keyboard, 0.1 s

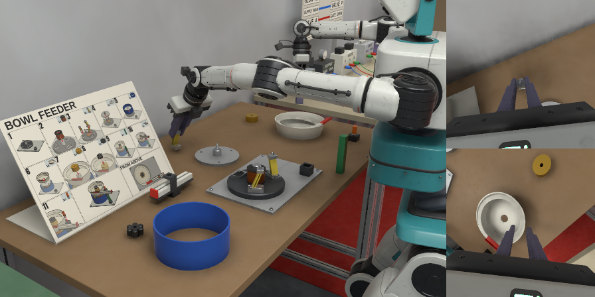R 282 550 1746, -2 97 -26, 8 26 96, 30. L -149 573 1481, -36 82 44, 78 0 63, 21. Base. Camera 640, 0 39 92, 100 0 0

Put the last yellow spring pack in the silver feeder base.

L> r11 x21
